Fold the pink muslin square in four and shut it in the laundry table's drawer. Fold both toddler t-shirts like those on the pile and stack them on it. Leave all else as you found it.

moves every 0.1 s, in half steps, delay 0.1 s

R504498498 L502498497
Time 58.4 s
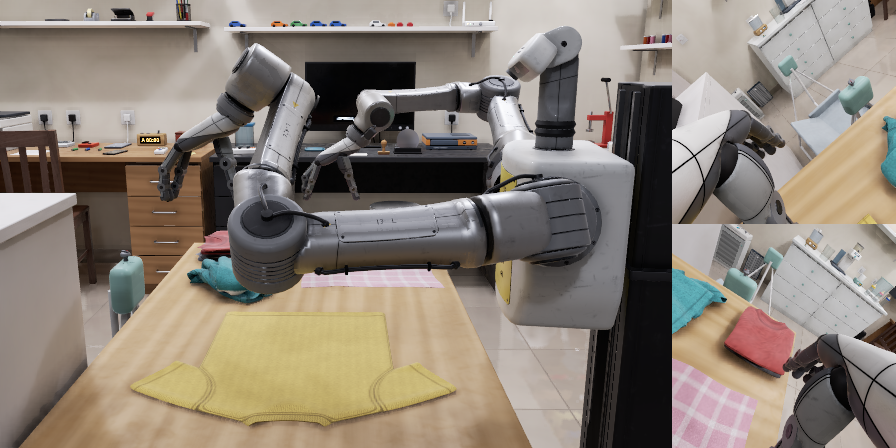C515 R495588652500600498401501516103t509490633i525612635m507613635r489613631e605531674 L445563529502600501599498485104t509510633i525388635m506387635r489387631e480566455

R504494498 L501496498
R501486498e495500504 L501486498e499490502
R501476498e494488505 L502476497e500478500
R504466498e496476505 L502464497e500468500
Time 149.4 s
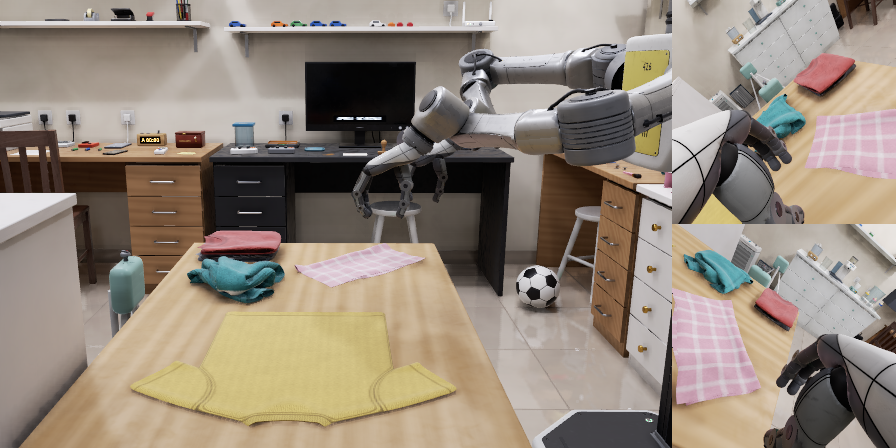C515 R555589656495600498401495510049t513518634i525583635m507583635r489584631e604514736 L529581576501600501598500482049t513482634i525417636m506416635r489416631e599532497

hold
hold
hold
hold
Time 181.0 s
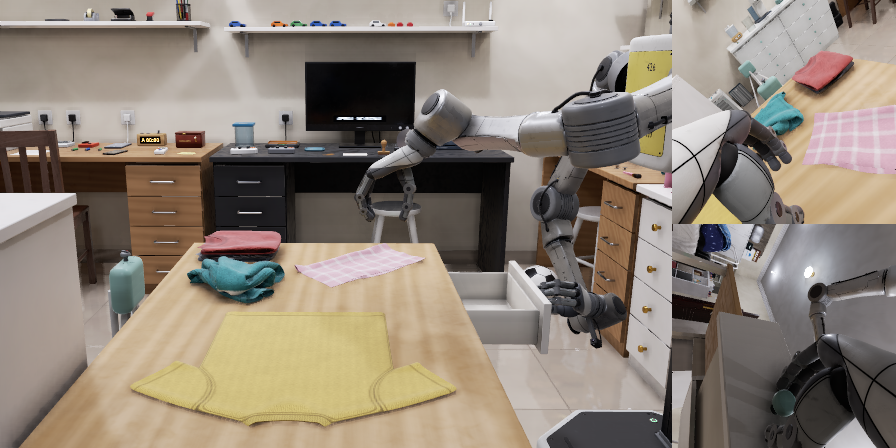C515 R620645615400504500497435424040t514523634i524580635m506578635r489579631e653604698 L528583576502600501598499482049t513482634i525417636m506416635r489416631e602533497

R526498502t500499500
R542496505t500498500i501502500m500503500r500502500
R551494507t500498500r500502500
R544490509
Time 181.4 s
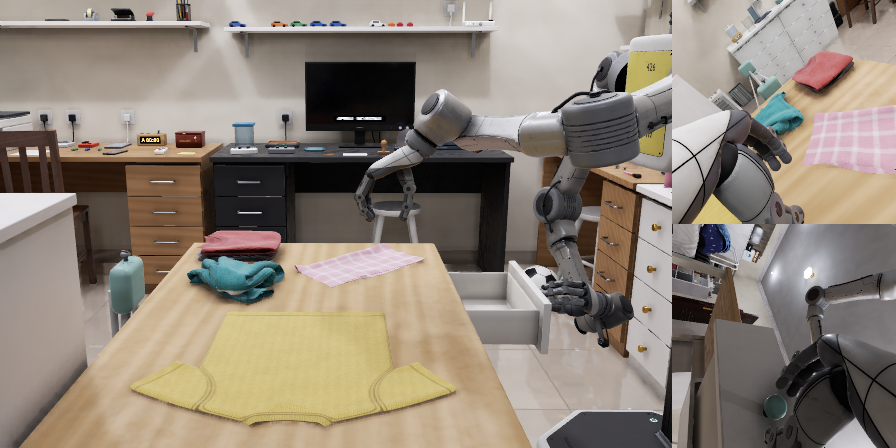C515 R626644615400504500497435424043t514521634i525581635m506581635r489581632e656605698 L528583576502600501598499482049t513482634i525417636m506416635r489416631e602533497

R523482513497502498500
R503476515492502494500
R495466519485500491500
R494458523478500486500
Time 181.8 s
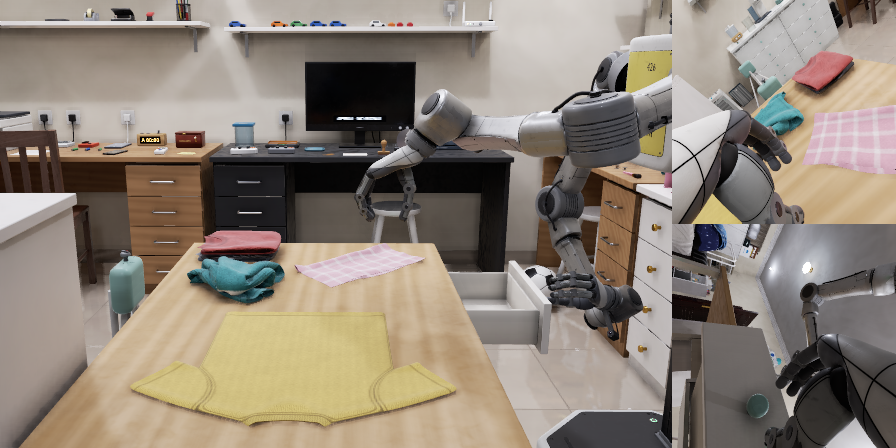C515 R630641618400507501494432427045t514520634i525581635m507581635r489582631e658605702 L528583576502600501598499482049t513482634i525417636m506416635r489416631e602533497

R491448528475502483500
R488442529473502479500e482476542
R488440529472502478500e482474542
R487440530472504478500e488474544
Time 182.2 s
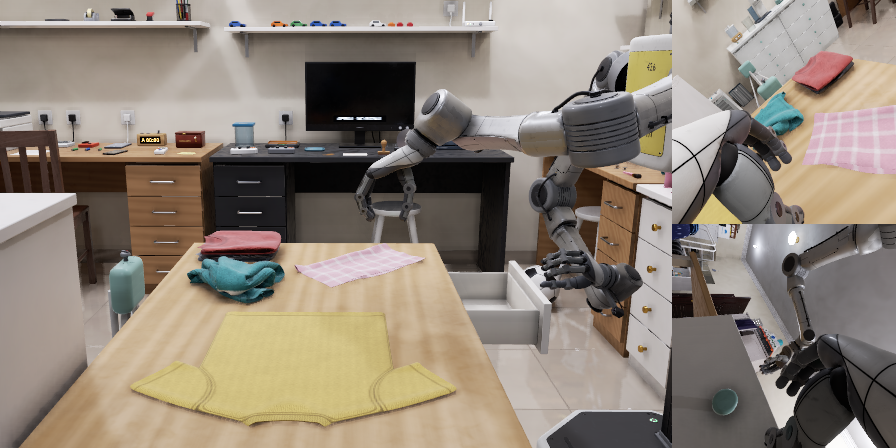C515 R627630624403522499483422440045t514520634i525581635m507581635r489582631e656600711 L528583576502600501598499482049t513482634i525417636m506416635r489416631e602533497

R485442529473504476500e491474544
R483444528476504476500e491474544
R480446525480504474500e491472541
R474450523484506475500e489472537
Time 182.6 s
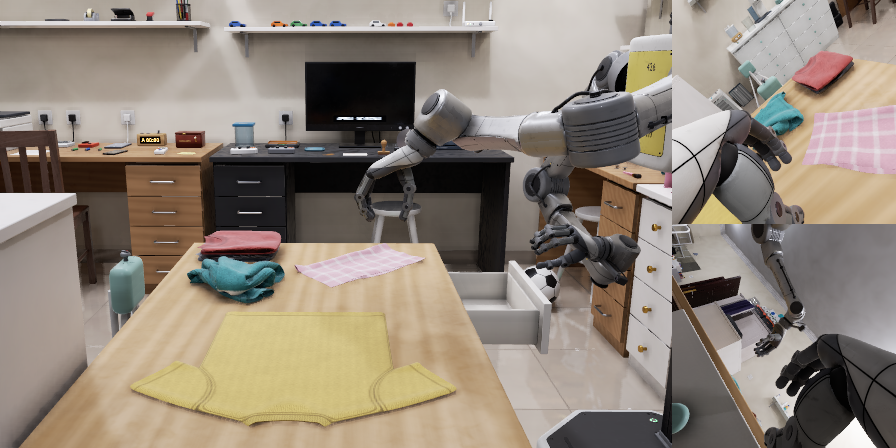C515 R623619630409540496465417456045t514520634i525581635m507581635r489582631e654595720 L528583576502600501598499482049t513482634i525417636m506416635r489416631e602533497

R470456519487506475500e487472533
R462458516491506473500e482470529
R452456513493506469500e475468529
R445456513493504467500e471464528
